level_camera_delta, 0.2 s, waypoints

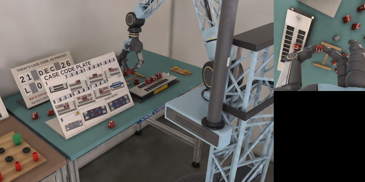R -36 714 1593, -9 98 -19, -90 0 43, 19, tips 0 -23 175, 30 100 175, 0 19 178, -30 95 176. Base. Camera 830, 0 48 88, 100 0 0

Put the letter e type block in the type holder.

R556499494499512500485t500511496i500500500m500482493r500500500 B500500500
